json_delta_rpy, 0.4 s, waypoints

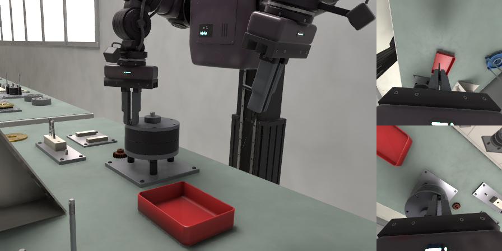R 463 76 135, 0 0 -100, 62 -79 0, 9. L 460 428 222, 4 -26 -97, 99 14 0, 5. Base. Camera 855 725 293, -64 -74 -22, -76 65 4

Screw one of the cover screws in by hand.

{"right": {"position": {"x": -0.6, "y": 0.3, "z": 0.9}, "rotation": {"roll": 0.2, "pitch": 0.1, "yaw": -7.5}, "grip": 0.06}, "left": {"position": {"x": -0.5, "y": -0.1, "z": -0.3}, "grip": 0.00}, "base": {"forward": -0.1, "left": -0.2, "turn_left": 0.0}}
